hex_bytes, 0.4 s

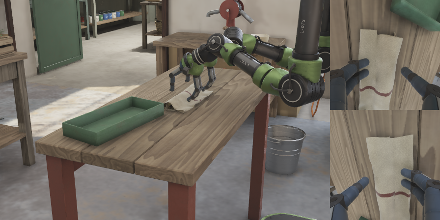R 125 457 1650, -31 94 15, 84 34 -41, 62, tips 0 -40 146, 12 39 147, -12 39 147. L 60 456 1516, -31 94 15, -85 -35 40, 62, tips 0 40 145, 12 -39 147, -12 -39 147. Base. Camera 511, 0 33 94, 100 1 0

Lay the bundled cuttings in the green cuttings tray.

7FD79184E6FD7F880981B80080080080080080080080080080087883F90D80280D819800800800800800800800800800800800800
